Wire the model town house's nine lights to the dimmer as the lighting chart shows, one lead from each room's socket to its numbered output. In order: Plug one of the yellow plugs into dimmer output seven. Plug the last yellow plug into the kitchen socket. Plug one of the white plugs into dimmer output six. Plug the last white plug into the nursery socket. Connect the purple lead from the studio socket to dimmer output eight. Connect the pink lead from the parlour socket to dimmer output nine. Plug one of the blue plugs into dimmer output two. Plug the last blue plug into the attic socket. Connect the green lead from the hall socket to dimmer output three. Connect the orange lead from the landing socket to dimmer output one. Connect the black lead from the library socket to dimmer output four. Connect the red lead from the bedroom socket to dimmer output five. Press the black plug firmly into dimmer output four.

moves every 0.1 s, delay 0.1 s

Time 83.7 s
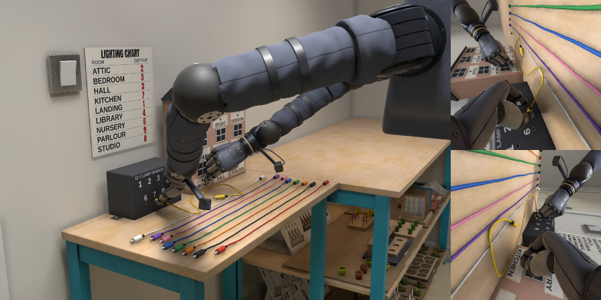C512 R486594589431561539451499413000t513543624i517550625m506545563r490543556l478542551e594522613 L458595544433563539450500414000t516464624i517444626m507455563r490457556l479458551e490518441

hold
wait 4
L495500503
hold
hold
hold
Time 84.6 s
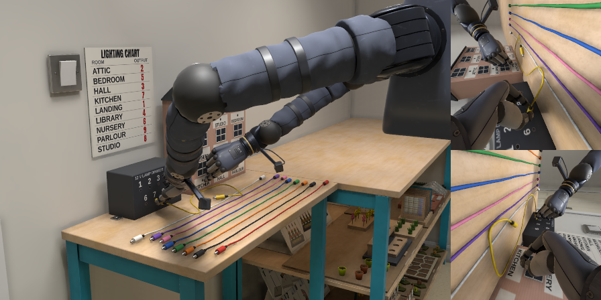C512 R486594589431561539451499413000t513543624i517550625m506545563r490543556l478542551e594522613 L458596544433563539450500414000t516464624i517444626m507455563r490457556l479458551e490518441

hold
hold
L495499503t501481493i502519492
L495498503t501480492
hold
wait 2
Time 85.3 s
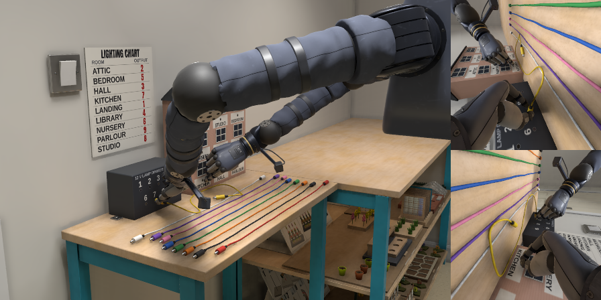C512 R486594589431561539451499413000t513543624i517550625m506545563r490543556l478542551e594522613 L458595544433563539450500414000t517464624i516444626m507455562r490457556l479458551e490518441

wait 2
L494499503
L493499503
hold
L494500502501499501500
Lt498482493i503520492
hold
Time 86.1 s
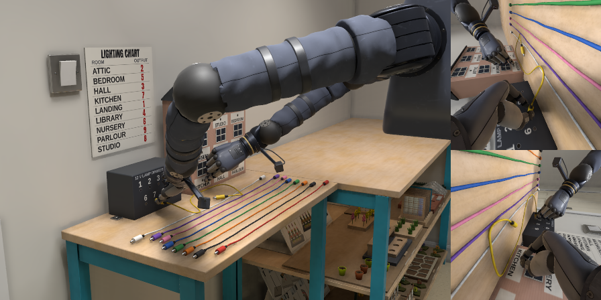C512 R486594589431561539451499413000t513543624i517550625m506545563r490543556l478542551e594521613 L458595544433563539450500413000t518463624i517444626m507455562r490457556l479458551e490518441

L495501502
Lt505487495
Lt503495499i494510495
R499500498 L496502495
R499500499 L499500499500500500500i496511495 B500500500
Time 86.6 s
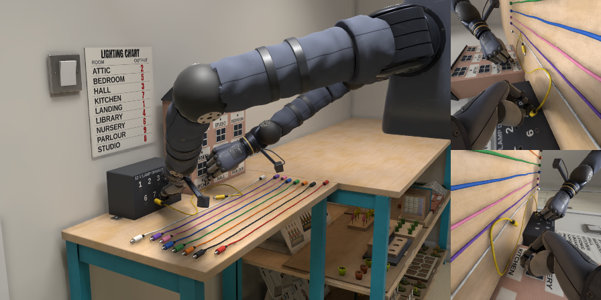C512 R486594589431561539451499413000t513543624i517550625m506545563r490543556l478542551e594522613 L457595546433563539450501413000t513448619i522453624m507455562r490457556l479458551e490519442

Li499514493
Lt507496499
Lt508500501i501507497m500501501
Lt507505503i500501500m500501502r500501501l500501501
Lt507505503i500500501m500501504r500501503l500501502
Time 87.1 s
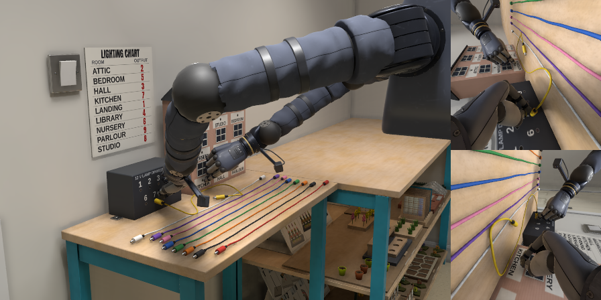C512 R486594589431561539451499413000t513543624i517550625m506545563r490543556l478542551e594522613 L457594546433563539450501413000t508451620i518454623m507455563r490457556l479458551e490518442

L499501499500501500500i500501500m500501504r500501503l500501503
L500499499499502499500m500500504r500501503l501501503
L500498497499503499500t507502502i500503499m500500502
R500500500 L501497496499503499500
L503497496m500500501r500500501l500500501
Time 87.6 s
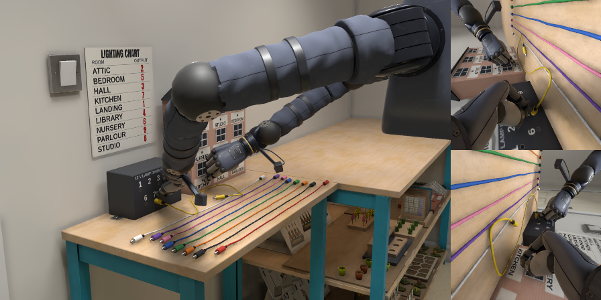C512 R486594589431561539451499413000t513543624i517550625m506545563r490543556l478542551e594522613 L457593545435564541447500415000t508453621i517453624m507456568r490459561l479460555e490518441

L504497496500501500500t507501502i500501500
L505499496m500500502r500500501l500500501
L505500495t508501502r500500501l500501501
L505501494t508503503i500498501m500500502r500501502l500501502
L505502493t507505503i499496501m500500503r500501503
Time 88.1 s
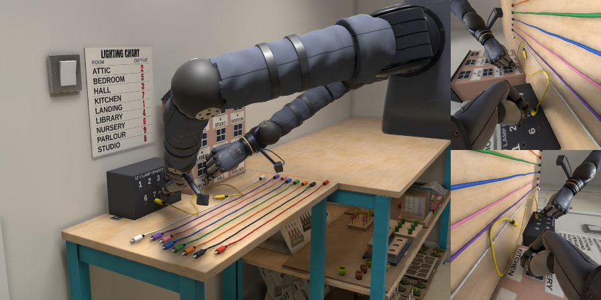C512 R486594589431561539451499413000t513543624i517550625m506545563r490543556l478542551e594522613 L459593543435564542446500416000t508453622i517454624m507456570r490459562l479460556e490517439

L505502494l500500502
L504500496t509490497i502512495m500500501r500500501l500500501
Lt509488495i503514494m500500497r500500497l500499498
Lt509488495i503514493l501500497
L500500500t507506503i499496502m500500497r500500497l501500498
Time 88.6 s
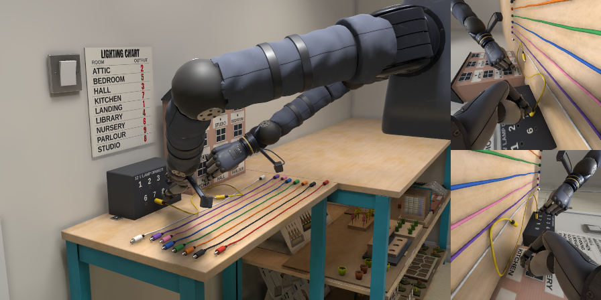C512 R486594589431561539451499413000t513543624i517550625m506545563r490543556l478542551e594522613 L461593541435564542446500416000t508451621i518455624m507456571r490460563l479460557e490516436

Lt509486495i503514493m500500498r500499499l500500499
Lm500500498r500500498l500500499
L501500499t509490496i502511495r500500499
L502501499t508501500i500499500m500501501r500500502l500500502
L502501499t507512502i498488502m500500502r500500502
L502501499t507514503i498486502r500500502
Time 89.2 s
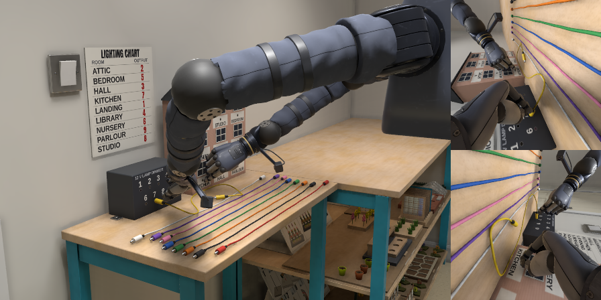C512 R486594589431561539451499413000t513543624i517550625m506545563r490543556l478542551e594522613 L462593540435564542446500416000t508451621i518455623m506456569r491460561l479461555e490517436

L501502499i498487502m500500505r500500502l500500502
L501503500
L500504499r500500502l500500502
L500506499r500500502
L500505499
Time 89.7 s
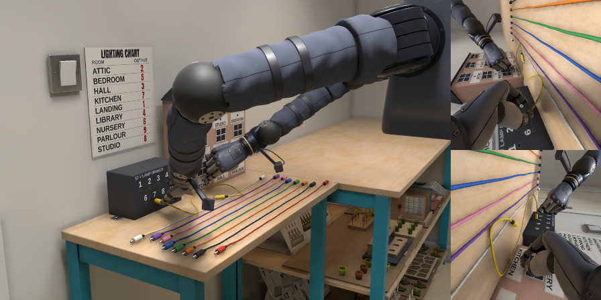C512 R486594589431561539451499413000t513543624i517550625m506545563r490543556l478542551e594522613 L462595540435564542446500416001t515465624i516442625m506456575r491460564l479461559e491518436

L499502500
hold
L500501500500500499500
hold
hold
